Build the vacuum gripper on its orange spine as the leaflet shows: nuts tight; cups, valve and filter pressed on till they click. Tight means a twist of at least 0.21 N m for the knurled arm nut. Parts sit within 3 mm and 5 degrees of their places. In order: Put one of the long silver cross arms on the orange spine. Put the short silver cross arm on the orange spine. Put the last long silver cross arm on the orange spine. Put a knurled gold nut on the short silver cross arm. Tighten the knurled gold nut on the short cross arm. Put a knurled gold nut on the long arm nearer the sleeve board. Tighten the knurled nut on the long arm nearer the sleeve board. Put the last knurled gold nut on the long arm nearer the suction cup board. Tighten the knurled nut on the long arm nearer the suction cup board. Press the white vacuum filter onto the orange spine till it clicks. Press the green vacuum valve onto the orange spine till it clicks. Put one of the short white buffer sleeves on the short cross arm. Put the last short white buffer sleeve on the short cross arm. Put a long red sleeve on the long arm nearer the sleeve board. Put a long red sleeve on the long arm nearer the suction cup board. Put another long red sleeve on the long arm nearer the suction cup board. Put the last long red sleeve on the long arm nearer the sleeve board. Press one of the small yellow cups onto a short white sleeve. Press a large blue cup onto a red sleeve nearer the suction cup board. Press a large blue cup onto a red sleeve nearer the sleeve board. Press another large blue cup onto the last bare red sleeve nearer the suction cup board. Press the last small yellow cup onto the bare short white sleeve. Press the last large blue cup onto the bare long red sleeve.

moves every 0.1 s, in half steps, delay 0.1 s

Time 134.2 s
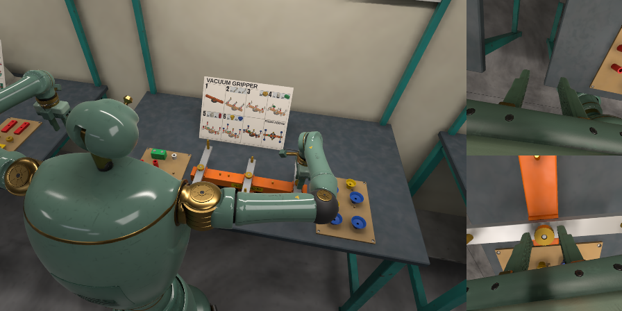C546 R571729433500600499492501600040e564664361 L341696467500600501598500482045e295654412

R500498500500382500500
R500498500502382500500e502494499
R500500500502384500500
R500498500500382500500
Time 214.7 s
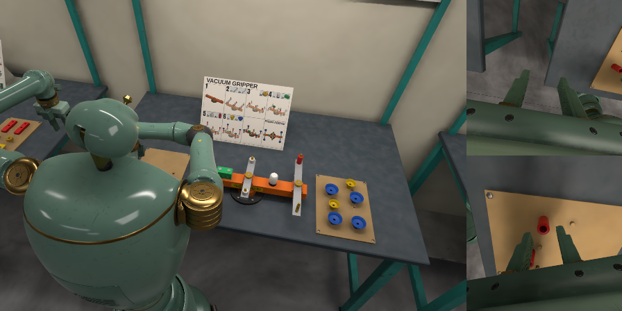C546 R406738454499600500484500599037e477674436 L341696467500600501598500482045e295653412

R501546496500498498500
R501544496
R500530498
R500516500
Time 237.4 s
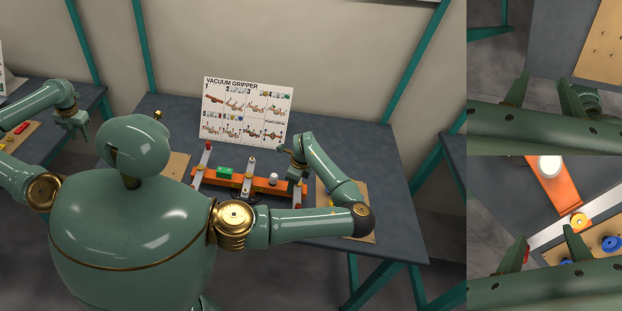C546 R565720420499600500553501585057e584662351 L362696455500600501598500480045e316654400

R612514500500524498500
R612516500500524498500
R609524501499522498500
R605534500499522498500e499500518
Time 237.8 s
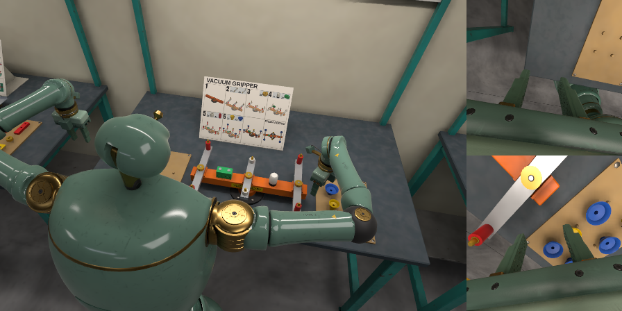C546 R589723420499600500567501574057e584663347 L362696455500600501598500480045e316654400

R591552501500520498500e498502522
R575562499501516496500
R546560499501510496500
R520546501
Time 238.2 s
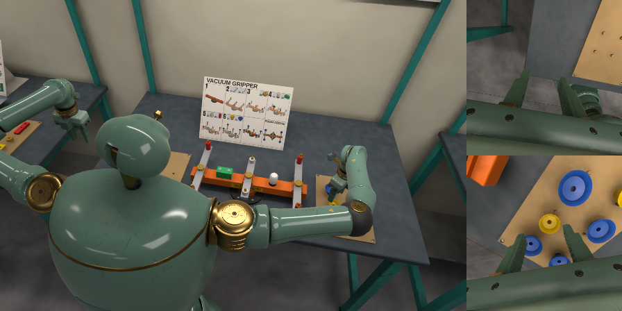C546 R607734420499600499576501564057e583664353 L363696455500600501598500480045e316654400

R506524500
hold
hold
R500500500
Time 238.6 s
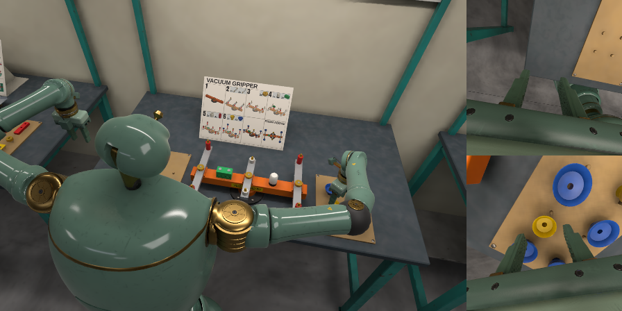C546 R609739420500600500577500564057e583666354 L362696455500600501598500480045e316654400

R500506500
R500526500
R500544500
R500544500
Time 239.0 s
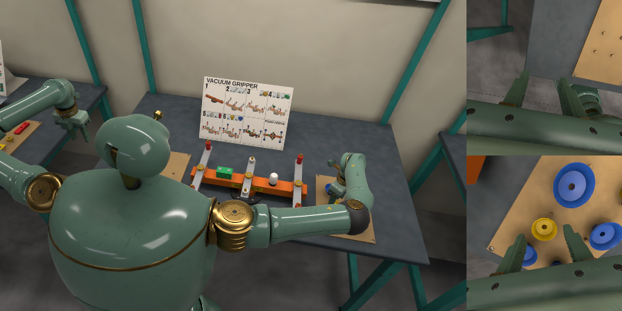C546 R609743420500600500577500564057e583667355 L362696455500600501598500480045e316654400

R500532500
R500516500
hold
hold
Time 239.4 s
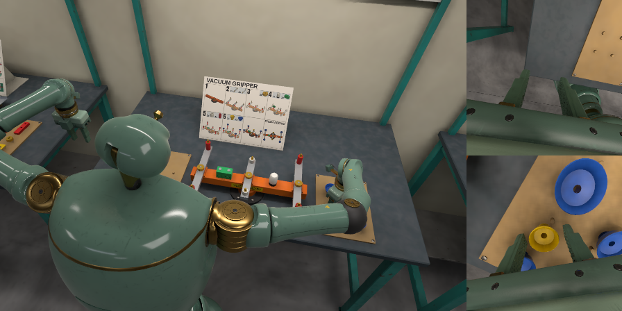C546 R609749420500600500577500564057e583669357 L363696455500600501598500480045e316654400

hold
R500498498500500500473
hold
hold
R500500500
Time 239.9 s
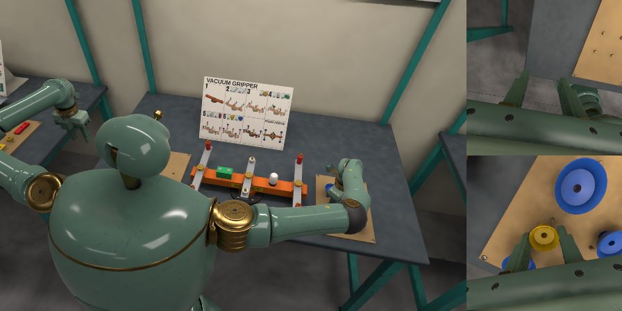C546 R609749420500600500577500564040e583669357 L362696455500600501598500480045e316654400

hold
hold
R496472499
R490442499500498500500
R475422500500496500500
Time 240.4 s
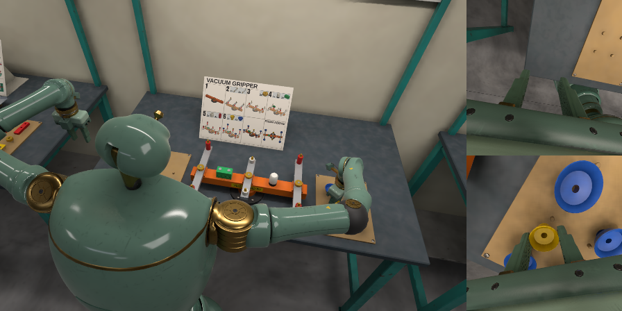C546 R608745420500600500577500564040e583668356 L363696455500600501598500480045e316654400

R459416500500494500500
R440422499500490502500
R425434501498488501500
R413450502498486501500
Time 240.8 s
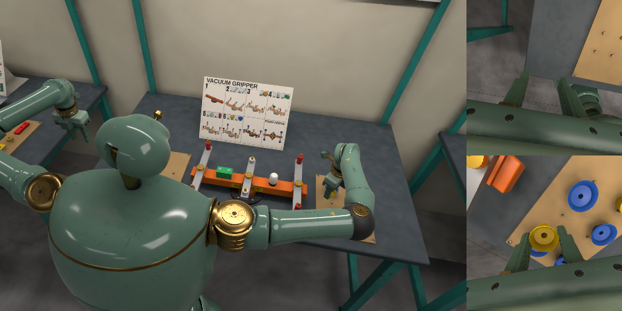C546 R598728420500600501573499568040e584664350 L363696455500600501598500480045e316654400

R405462500500484502500
R399474501500484502500
R399482501500484502500
R399486501500484502500
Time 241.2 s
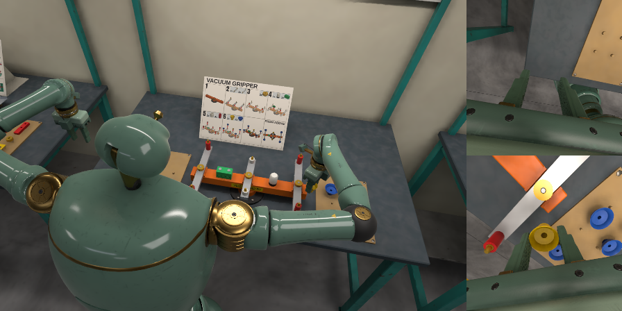C546 R578720421501600500565499576040e584663348 L362696455500600501598500480045e316654400

R396486502500484502500
R396486502500484502500e497488534
R396486502500482502500
R396484502500482502500
